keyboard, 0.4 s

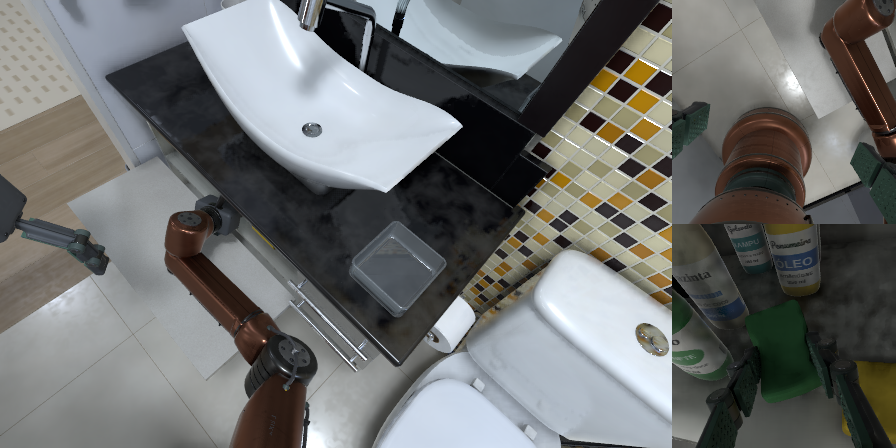R -165 820 561, 34 55 76, 91 0 -41, 49. L -353 472 191, 0 100 0, 100 0 1, 138. Camera 1390, 8 86 51, 100 -9 0

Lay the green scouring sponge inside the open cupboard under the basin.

R> d12 f20 w15 z22
